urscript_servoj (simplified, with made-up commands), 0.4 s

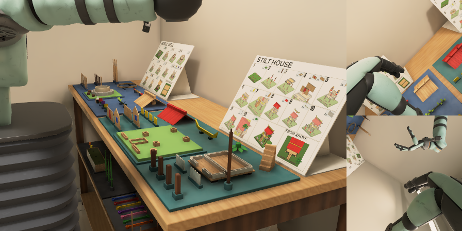R joints 84 54 -66 126 6 -36 29, 465 54 445, 92 39 -7, -37 89 26, 81, tips 13 -10 103, 18 89 104, 3 90 105. L joints -12 98 47 115 125 -98 58, 375 417 410, -1 0 -100, -100 0 1, 81, tips 13 10 103, 18 -89 104, 3 -90 105. Torso joints 304. Base. Camera 77 -902 388, 40 87 -28, 91 -41 0
right: servoj([1.4612, 0.9373, -1.1459, 2.2021, 0.1046, -0.6261, 0.5019])
right: rq_move(0)
right: set_thumb([0.013, -0.010, 0.103])
right: set_index([0.018, 0.089, 0.104])
right: set_middle([0.003, 0.090, 0.105])
left: servoj([-0.2070, 1.7075, 0.8197, 2.0073, 2.1747, -1.7183, 1.0177])
left: rq_move(0)
left: set_thumb([0.013, 0.010, 0.103])
left: set_index([0.018, -0.089, 0.104])
left: set_middle([0.003, -0.090, 0.105])
set_torso([0.304])
set_base([0.000, 0.000, 0.0000])

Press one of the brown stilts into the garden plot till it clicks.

right: servoj([1.1907, 0.9698, -1.0072, 2.2831, 0.7366, -1.3192, 1.2505])
right: set_middle([0.003, 0.089, 0.105])
left: servoj([-0.2071, 1.7080, 0.8213, 2.0062, 2.1758, -1.7200, 1.0177])
